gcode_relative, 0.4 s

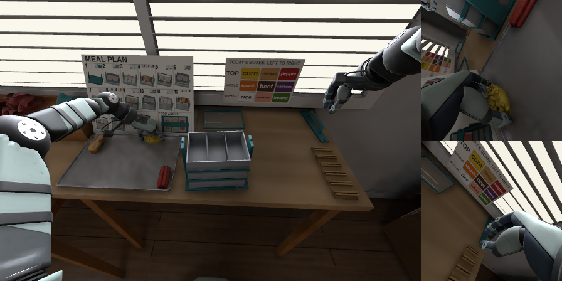R 541 -300 236, 1 -1 -100, 99 -10 1, 12, tips 12 27 104, 20 52 105, 5 52 105, -8 34 56. L 615 257 17, 17 0 -99, -3 100 0, 46, tips 13 0 105, 12 -80 106, 5 -36 62, -8 -34 55. Base. Head 3 46. Camera 135 4 513, 69 3 -72, 5 -100 0

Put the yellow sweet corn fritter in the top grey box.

T1 G91 G1 X0.2 Y0.3 Z0.0 A0.0 B0.0 C0.0 S11.7
T2 G91 G1 X-3.1 Y-4.3 Z26.5 A0.0 B0.1 C2.5 S29.9
T2 M100 (thumb) 1.0 -5.8 0.1
T2 M100 (index) 0.6 5.8 0.1
T2 M100 (middle) 0.0 0.0 -2.7
T2 M100 (ring) 0.0 -0.1 -2.5
